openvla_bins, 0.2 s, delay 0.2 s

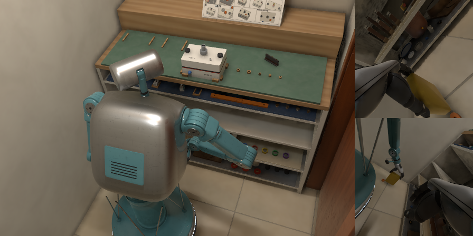R 15 206 1924, 3 62 78, -78 -47 40, 26, tips 15 26 125, 21 67 125, 4 67 125. L -325 319 2209, -1 61 80, -35 74 -57, 96, tips 12 7 124, 22 -104 124, 4 -105 126. Base. Camera 1984, -10 -66 -74

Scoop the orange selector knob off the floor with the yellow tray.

128 128 128 128 128 128 68 128 128 128 128 128 128 128 128 128 124 130 126 127 130 124 215 128 128 128 128 128 128 128 128 128 128 128 128
